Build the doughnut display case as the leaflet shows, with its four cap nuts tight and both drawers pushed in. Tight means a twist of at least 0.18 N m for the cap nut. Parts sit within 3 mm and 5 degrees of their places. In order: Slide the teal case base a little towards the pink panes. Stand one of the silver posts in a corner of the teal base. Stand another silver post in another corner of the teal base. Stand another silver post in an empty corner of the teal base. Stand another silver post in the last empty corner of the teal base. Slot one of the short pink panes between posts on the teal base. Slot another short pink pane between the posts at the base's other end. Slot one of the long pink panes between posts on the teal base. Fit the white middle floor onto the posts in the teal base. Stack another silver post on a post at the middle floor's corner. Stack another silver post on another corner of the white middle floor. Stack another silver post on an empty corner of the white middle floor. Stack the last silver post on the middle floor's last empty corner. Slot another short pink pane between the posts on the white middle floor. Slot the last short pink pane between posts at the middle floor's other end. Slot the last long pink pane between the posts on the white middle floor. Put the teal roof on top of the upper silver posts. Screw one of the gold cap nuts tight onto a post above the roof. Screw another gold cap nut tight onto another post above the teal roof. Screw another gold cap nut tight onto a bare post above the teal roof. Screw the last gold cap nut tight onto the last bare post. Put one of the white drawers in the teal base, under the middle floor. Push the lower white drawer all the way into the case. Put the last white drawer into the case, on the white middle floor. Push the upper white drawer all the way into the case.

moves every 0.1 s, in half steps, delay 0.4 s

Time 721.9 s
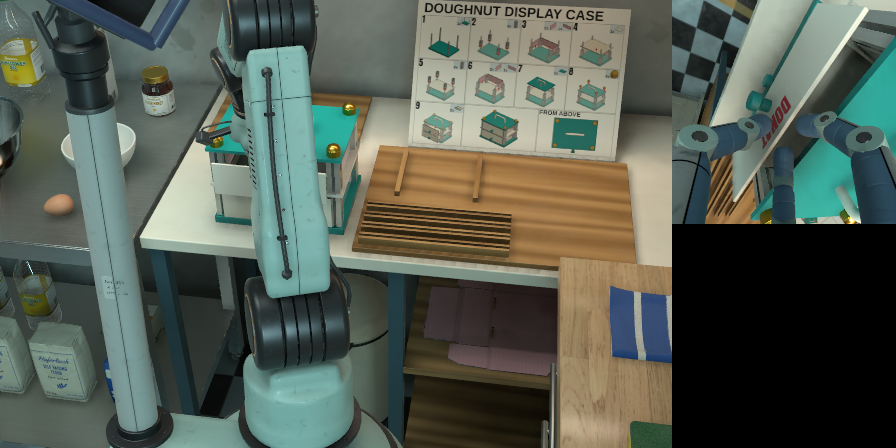C538 R460732591507595530520470593024t500480647i517510647m482510647e475622504

R496502466t500503501i498499501m502499501
R496504470t500503500i497498500m503498500
R496512474t500503499i496498498m504498498
R497522482t500502500i498499500m501499500
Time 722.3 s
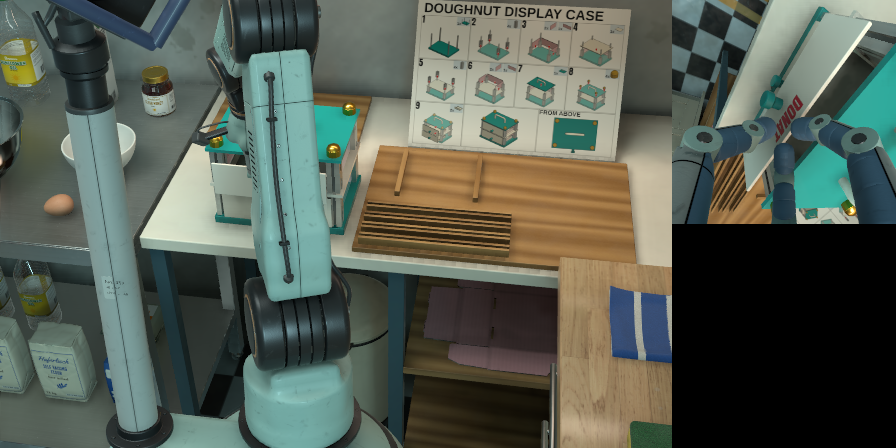C538 R459731585506595530519469593014t500485646i513507646m486508646e475620499

R499530490t500504501i497498501m503498501
R500536494t500504501
R500534494t500505500i496498500m504498500
R499534492t500505500i495497500m505497500
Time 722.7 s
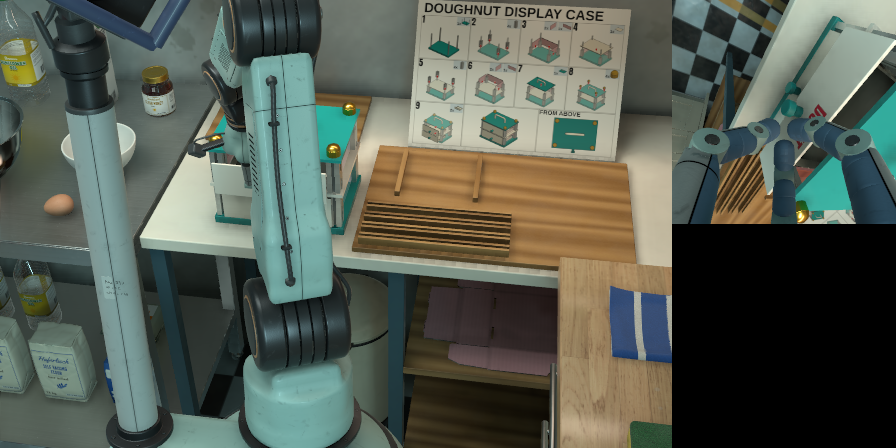C538 R458733579506595530519469593007t500488646i510506646m490506645e476619496

R500532496t500502499i498499499m502499499
R500526504t500506497i493496496m506496496
R501522510t500510495i488493493m511493493
R501516510t500511495i487492492m513492493
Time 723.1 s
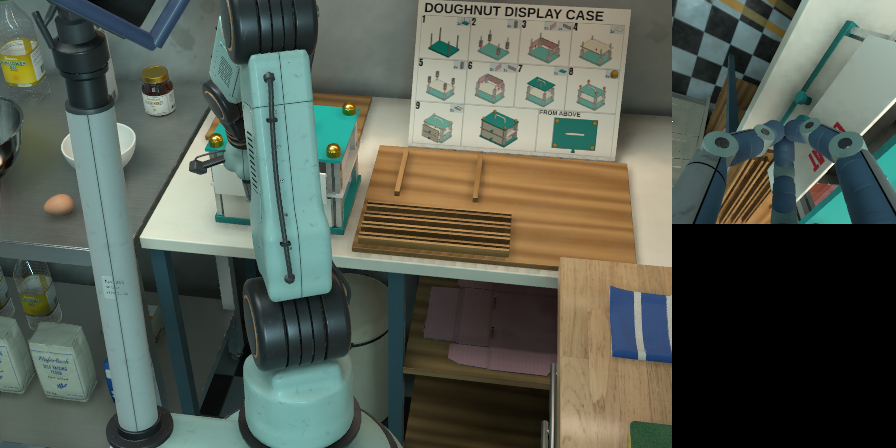C538 R458741578507595530519469593001t500493647i507504648m492505647e474620500

R503510508t500511495i487492492
Rm512493493
R500500500
hold
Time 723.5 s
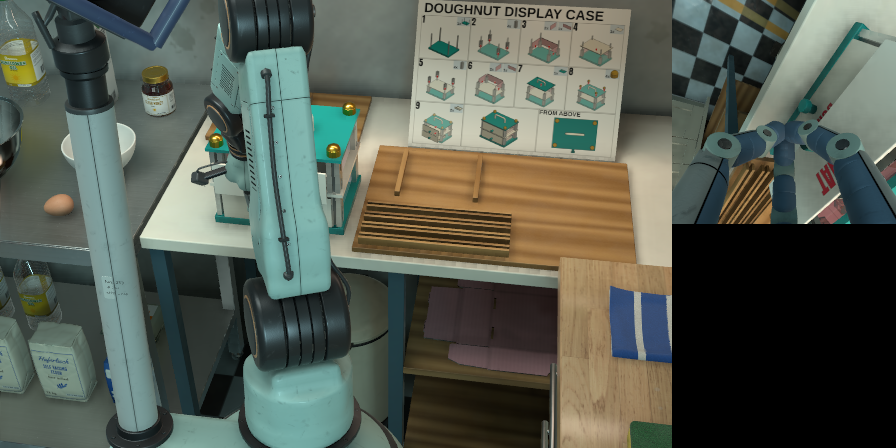C538 R458746579506595530519469593000t500494647i506504647m494504647e473622504

hold
R500500502
R500500506
R501500508
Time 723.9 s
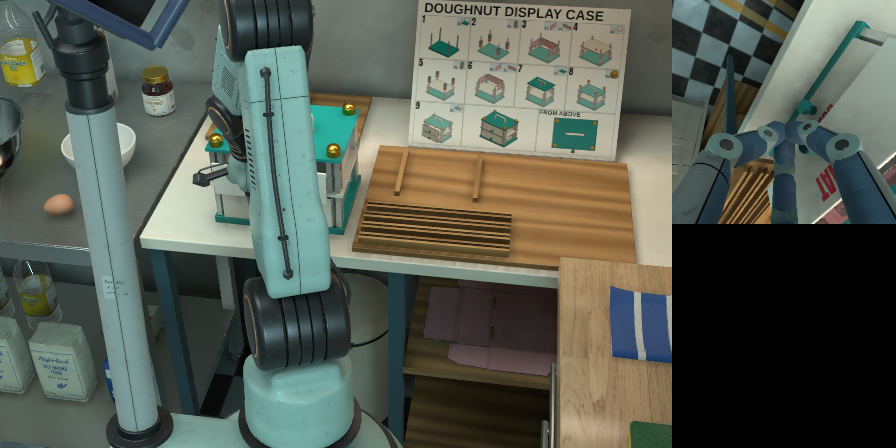C538 R458746580506595530519469593000t500494647i506504647m494504647e473622505

R503500510
R503500510
R503500510
R501500510
R501500510
